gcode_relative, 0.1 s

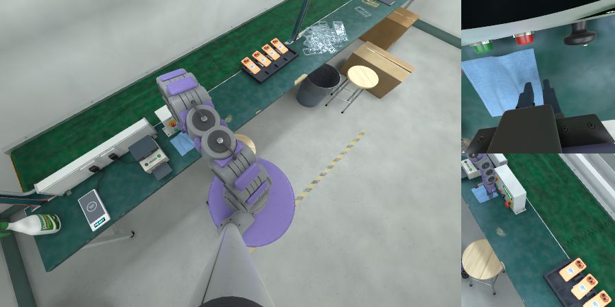R 566 -49 789, -1 0 -100, -4 -100 0, 20. Camera 16 102 1696, 26 -25 -93, -68 -73 0

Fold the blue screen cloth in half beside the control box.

G91 G1 X1.0 Y-0.1 Z-4.1
